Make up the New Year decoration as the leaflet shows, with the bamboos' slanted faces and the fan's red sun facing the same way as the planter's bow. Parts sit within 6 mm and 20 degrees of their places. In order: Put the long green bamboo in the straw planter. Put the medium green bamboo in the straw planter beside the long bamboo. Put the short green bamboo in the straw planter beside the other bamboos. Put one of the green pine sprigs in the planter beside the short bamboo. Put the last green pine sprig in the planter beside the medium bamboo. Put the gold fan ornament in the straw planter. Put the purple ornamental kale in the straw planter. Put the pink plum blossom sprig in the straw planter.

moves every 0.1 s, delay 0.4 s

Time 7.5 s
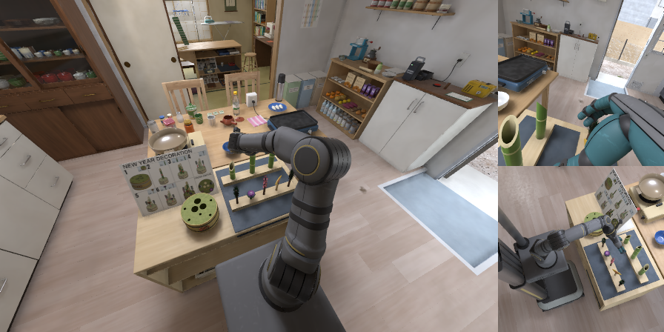C548 R511631394490586550598500520062t513502605i518577606m503576605e535557306

R497527527i500502500
R498518519
R498509510
hold
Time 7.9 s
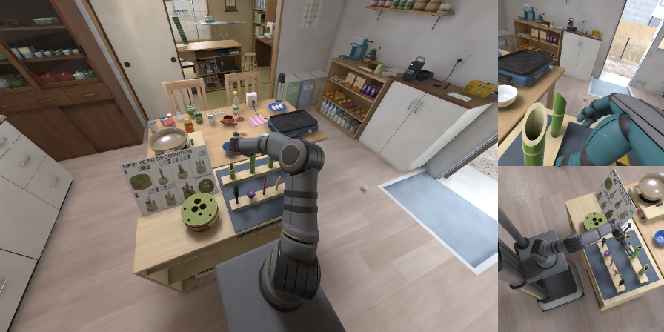C548 R509648409490586550598500519050t513510605i518572606m504573605e533572323

hold
hold
hold
hold
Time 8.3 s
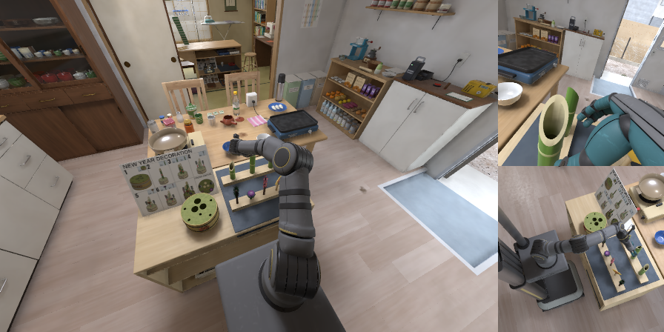C548 R509654416490586551598500520057t513504605i518574606m503574605e530580329

R501499501
R501499502
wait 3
R499504503500501500500
R498509507
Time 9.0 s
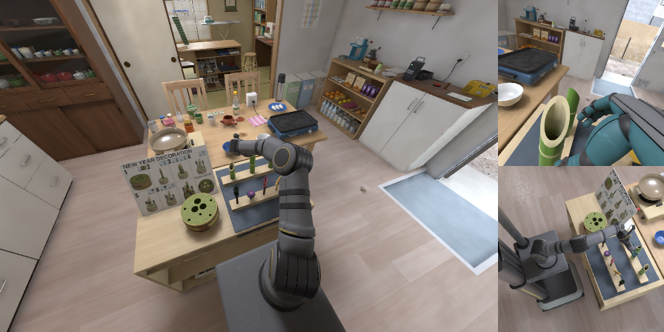C548 R509654416490585551598500520057t513504605i518574606m503575605e530580329

R496514512500501500500
R496517516500501500500
R496515515
R498512512
R499507507
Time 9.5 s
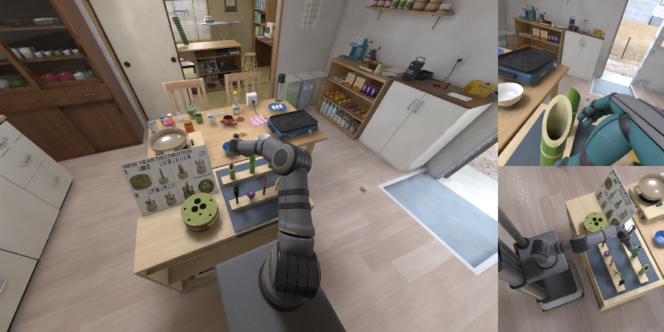C548 R508655417490585551598500519057t513504605i518574606m503575605e530582330

R500503503
hold
Rt500502500i500499500m500497500
Rt500507500i500493500m500492500
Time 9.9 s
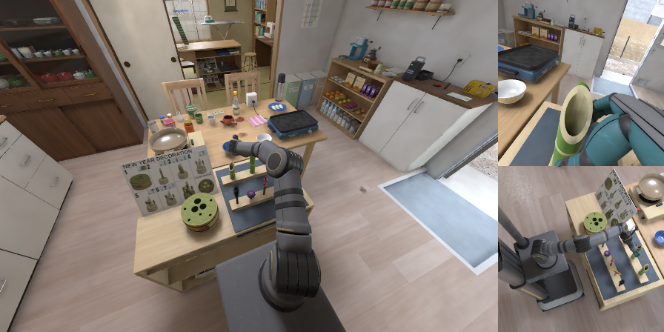C548 R507660422491586551598500518057t513504605i518574606m503575605e526589333

Rt500511500i500490500m500488500
Rt500510500i500490500m500488500
Rt500510500i500489500m500489500
Rt500509500i500494500m500495500
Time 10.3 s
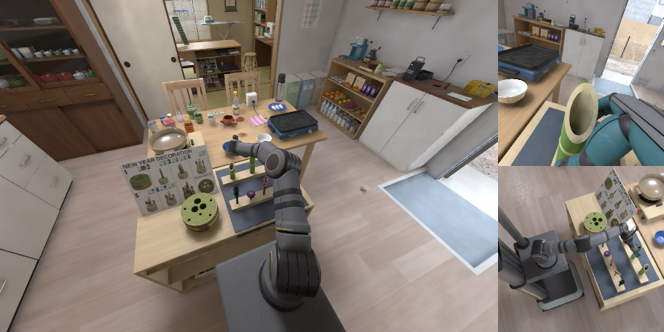C548 R507661423491586551598500518056t513505605i518574606m504573605e526590333

Rt500503500i500493500m500496500
Rt500502499i500497499m500498499
Rt500507498i500494498m500496498
Rt501515496i500492497m500495498
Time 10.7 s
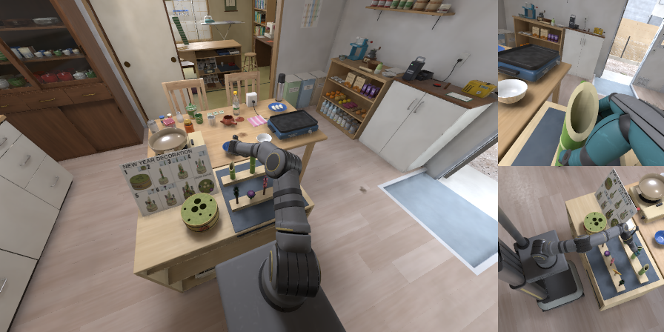C548 R507661423491585551598500518031t513516605i518561606m504559606e526590333

R500498500
R500493500t501516497i499491498m500494499
R500486500t501515497
R500476500
R500469499i500490498
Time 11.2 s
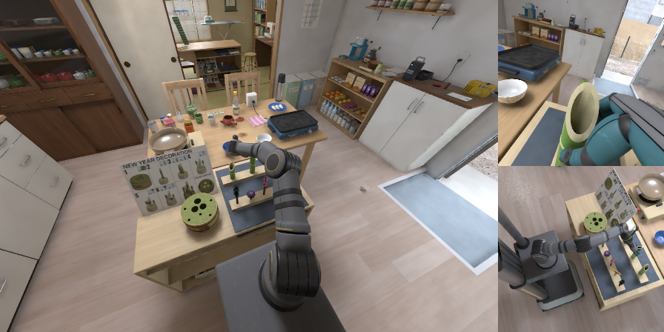C548 R507661423491585551598500518028t513517604i518558605m503558605e526590333

R496468493500496500500
R491471486500492500500e512475488
R482476475499486500500
R476480468499482500500
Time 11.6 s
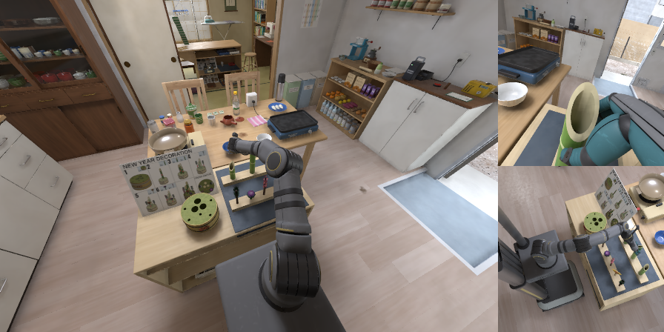C548 R507656423491585551598500518028t513518604i517558605m503558605e526588332

R470483463499478500500
R467485462499477500500
R464486462499477500500
R463487463499477499500
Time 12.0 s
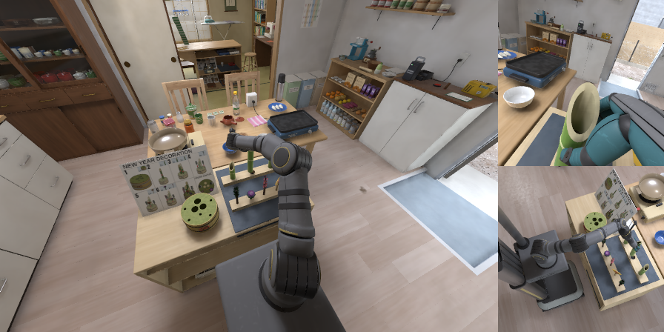C548 R503647417485586550596500528028t513518604i518558605m503558606e529580328

R462488464499477499500
R461489465499476500500
R460490466499476500500e502486483
R459490467499477500500
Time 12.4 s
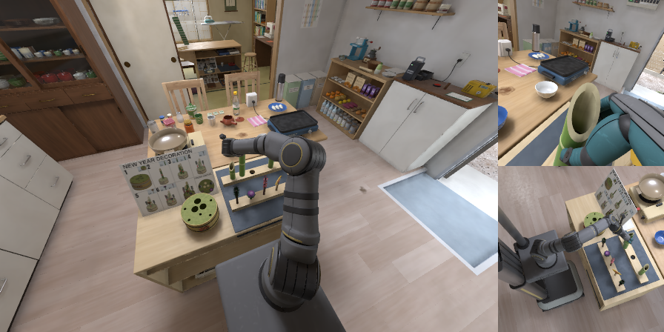C548 R491642405473586544585500553028t513518604i518558605m503558605e532569321

R458491468499477500500
R457492468499477500500
R457493469500476500500
R456494469500477499500
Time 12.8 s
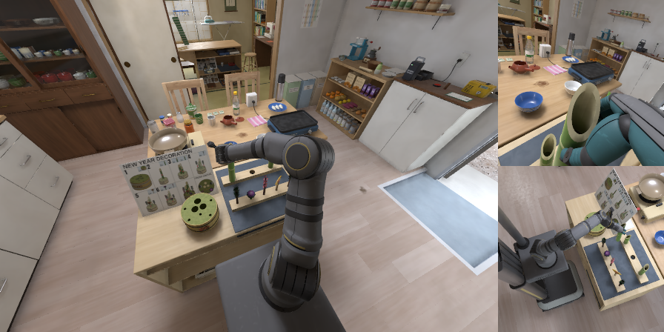C548 R477638392463586534567499574028t513518604i518558605m503558605e533562314

R456495470500477499500e497500501
R454496470499477500500
R455499472499477500500
R456500473499477500500
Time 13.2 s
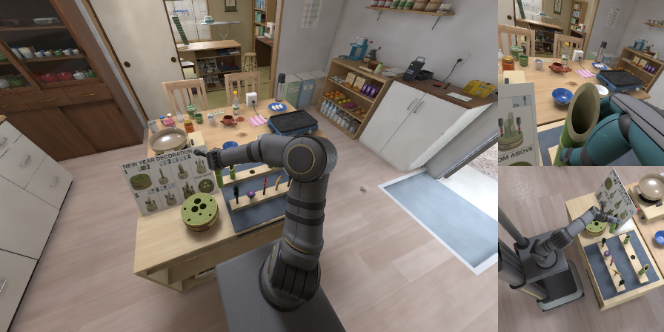C548 R462635381456587523545499589028t513518604i518558605m503558605e532559310

R460503475500479500500
R467506479500483500500
R478509485500488500500
R487510491500493500500
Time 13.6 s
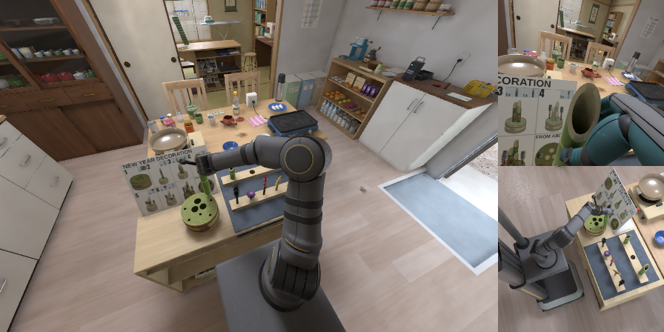C548 R446635370452587510519500598028t513518604i518558605m503558605e530559311

R494507496500496500500
hold
hold
hold
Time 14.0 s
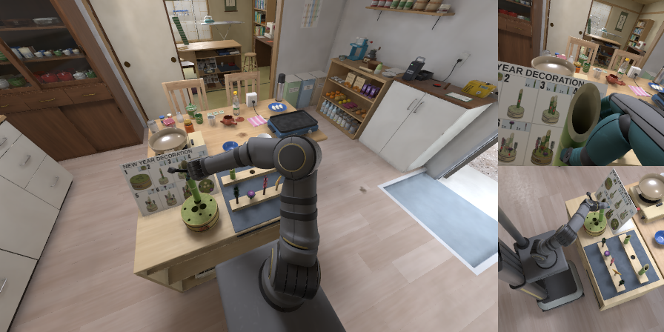C547 R433636365452587500500500600028t513518604i518558605m503558605e525561316

hold
R501501502
R502502503
R502504503
R502505501
R501507500
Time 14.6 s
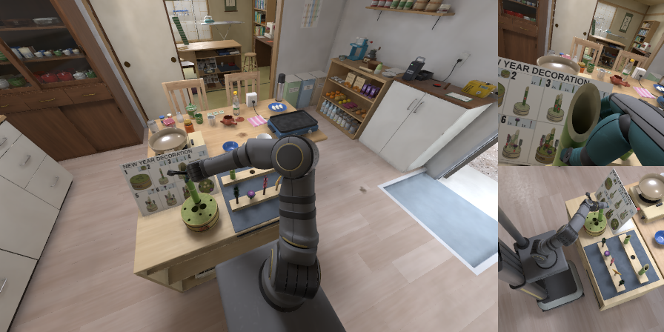C548 R434638362452588499498500600028t513518604i518558605m503558605e526562315

R500507500
R500507500
R501506501
R501506500
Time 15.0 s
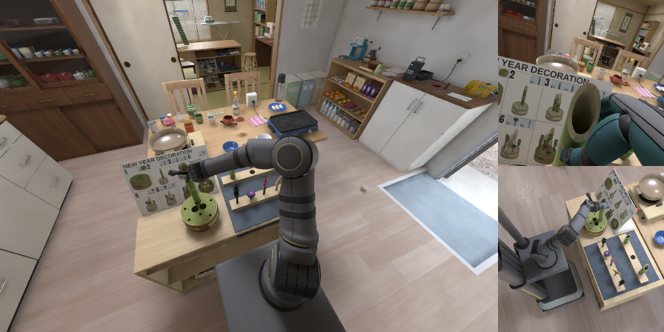C548 R435640363452588499498500600028t513518604i518558605m503558605e526563316

R500506499
R500507499501500500500t502515497m501494498
R500507499
R500507499
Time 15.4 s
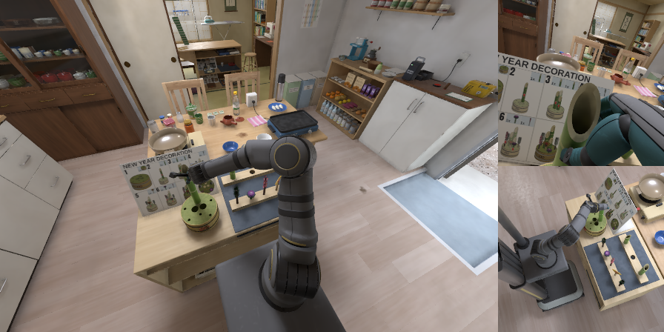C548 R435642363452588499498499600028t513518604i518558605m503558605e526564317

R500507500
R501507500
R501507500
R501506500
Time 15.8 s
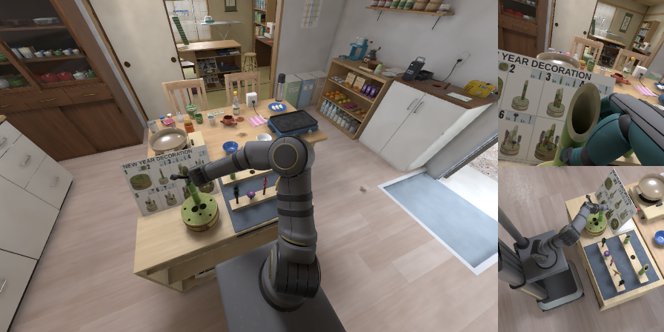C548 R435645363452588500498499600028t513517605i518558605m504558605e525565318

R500506500e500506506
R500507501
R500507501
R501507500
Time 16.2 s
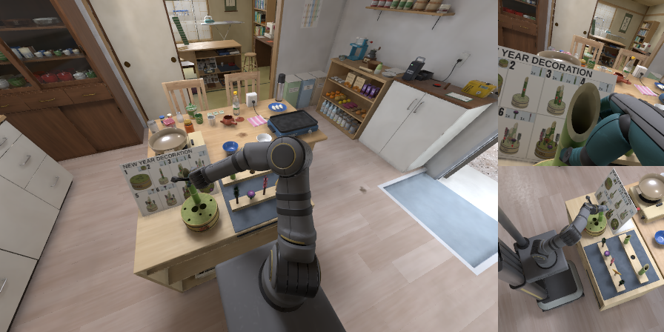C548 R435647363452588500498499600028t513517605i518558605m504558605e525566319

R501506500
R501507500
R500507500
R500507500
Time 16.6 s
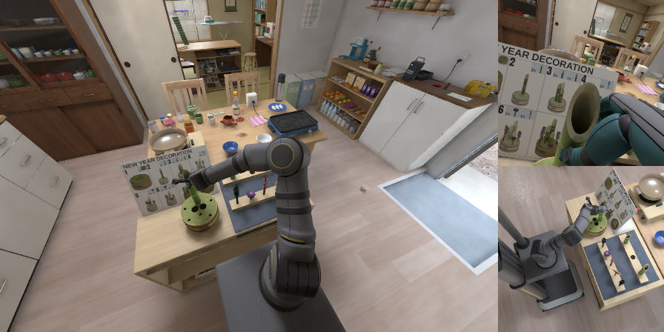C548 R434650363452588500498499600028t513517605i518558605m504558605e524568321

R500506500
R501505501
hold
R501499500
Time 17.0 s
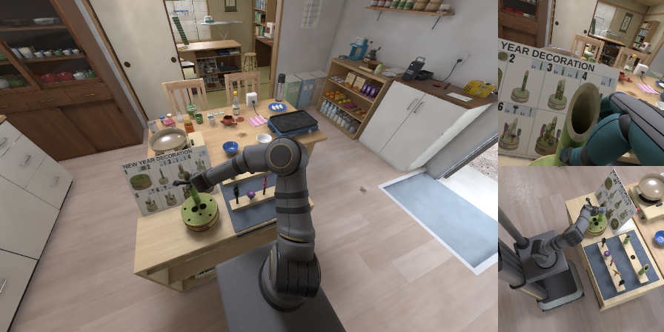C548 R434652363452588500498499600028t513517605i518558605m504558605e524570322

hold
hold
R500499501
hold
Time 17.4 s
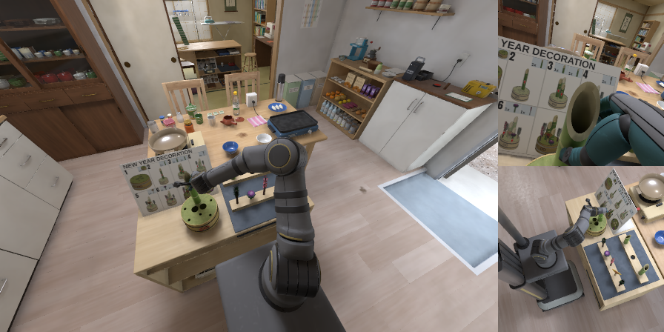C548 R434654363451587500498498600028t514517605i518558605m504557605e524571323

hold
R501499500t500509499i499495499m500497499
Rt500501500i500499500m500499500
Rt500499500i500501500m500501500
Rt500499500i500502500m500502500
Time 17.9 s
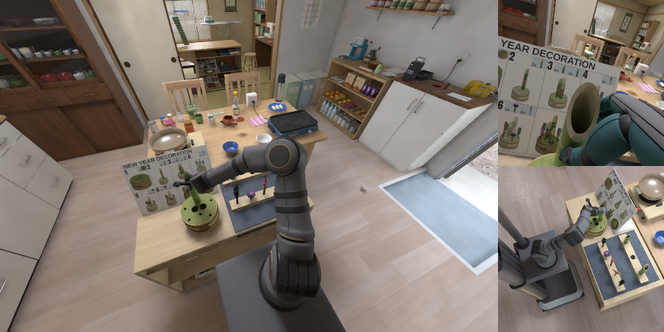C548 R434654363452588500498499600028t514517605i518558605m504557605e524570322

Rt500499500i500502500m500503500
Rt500498500i500503500m500503500
Rt500493500i500508500m500509500
Ri500508500m500509500
Rt499496500
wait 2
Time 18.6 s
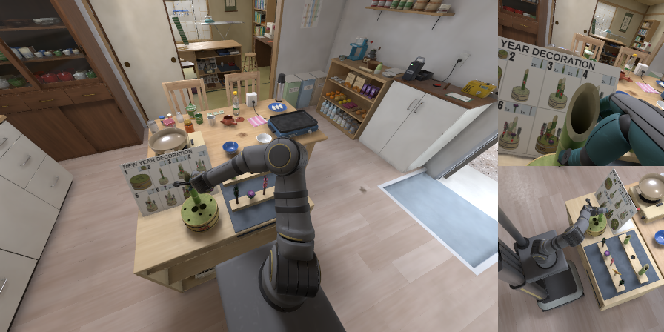C548 R434653362452588500498499600033t514515605i518561606m504561605e524570322

hold
R503500501
R509500503
R520501507
R534501511
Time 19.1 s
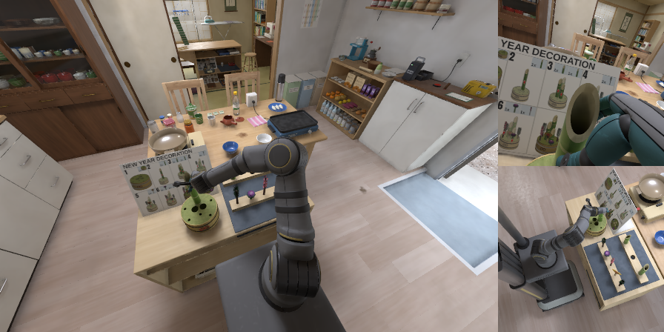C548 R434653362452588500498499600047t513509605i518569606m504569605e524570322

R547502516500501500500t500495500i499506500m500505500e530491491
R557503520e536492489
R562503523500502500500e538494488
R564504525499502500500e537495487
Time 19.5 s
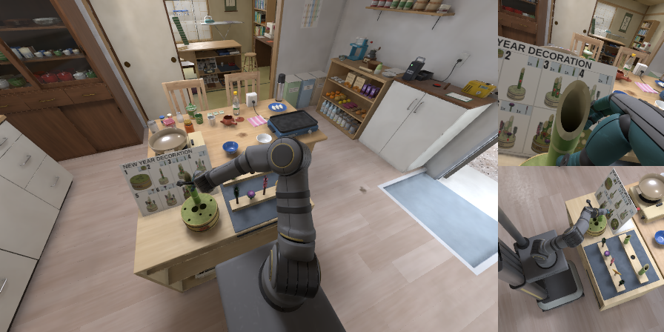C547 R436653366452588500497499600047t513509605i518569606m504569605e524569324

R564503526499503500500e535497486
R563504527
R563504528500503500500
R562504530500503501500
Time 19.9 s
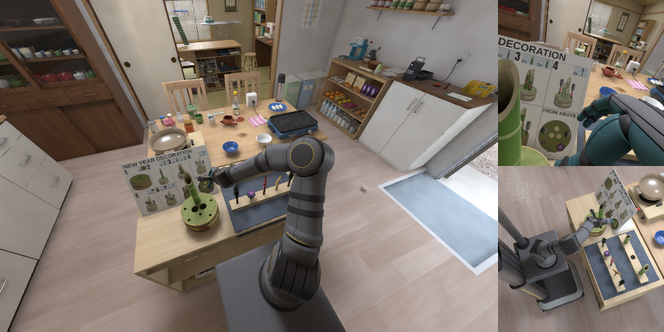C548 R457655371451587501499498600057t513504605i517574606m504574605e536567318

R562504531500504501500
R562503531500504501500
R561503532500505500500
R561503532500505500500
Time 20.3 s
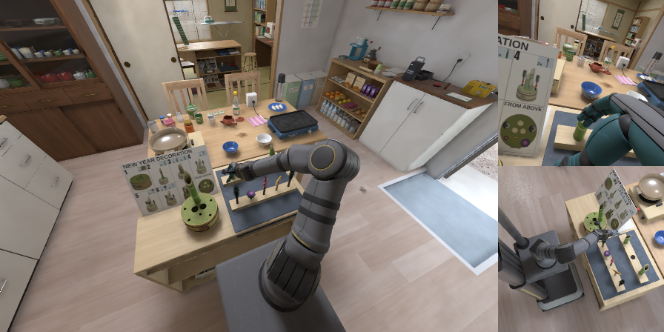C548 R478656380451587502502499600058t513504605i517575606m504574605e548566314

R560503533500505500500
R560504534500505501500
R559504535500505501500
R559504536500506501500
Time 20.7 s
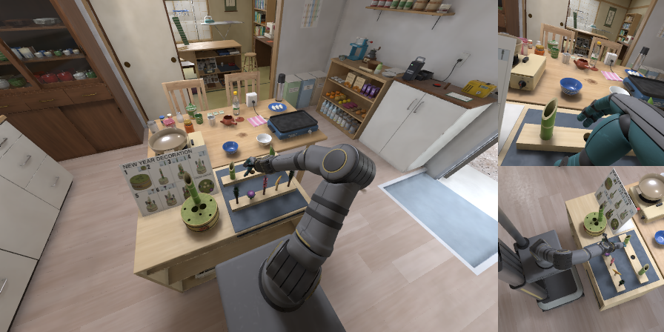C548 R499657391451587504507499600058t513504605i517575606m504574605e555568311

R557504537500506500500
R556504538500506500500
R552505542500506500500
R547506547500506501500
